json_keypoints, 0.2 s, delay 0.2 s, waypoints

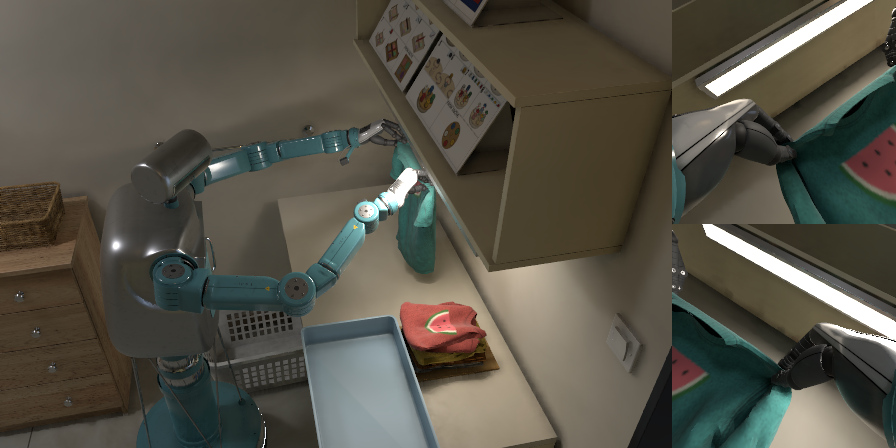R 788 -64 439, 86 33 -39, 36 14 92, 0, tips 13 37 126, 18 49 125, 5 49 126. L 787 179 439, 87 -32 -39, -36 13 -92, 0, tips 14 -39 125, 21 -50 126, 4 -50 126. Base. Camera 270 -1426 1378, 15 79 -60, 98 -21 -3
{"right": {"points": [684.5, -103.1, 485.8, 784.2, -65.4, 429.9, 791.5, -62.6, 448.3], "thumb": [13.2, 37.4, 125.7], "index": [18.3, 48.6, 124.8], "middle": [4.8, 48.8, 125.6]}, "left": {"points": [683.5, 216.8, 485.8, 783.8, 180.3, 430.0, 791.1, 177.7, 448.5], "thumb": [13.8, -39.2, 125.2], "index": [21.2, -50.3, 125.6], "middle": [4.4, -49.8, 125.8]}, "base": [0.0, 0.0, 0.000]}

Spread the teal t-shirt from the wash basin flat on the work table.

{"right": {"points": [713.5, -104.6, 477.9, 815.1, -67.0, 425.5, 821.9, -64.5, 444.1], "thumb": [17.4, 61.1, 116.8], "index": [19.8, 36.6, 119.6], "middle": [5.0, 42.8, 122.4]}, "left": {"points": [715.7, 216.9, 486.5, 813.3, 182.1, 425.3, 821.5, 179.1, 443.4], "thumb": [16.5, -60.8, 116.7], "index": [19.5, -36.3, 120.2], "middle": [4.8, -42.5, 122.1]}, "base": [0.0, 0.1, 0.000]}
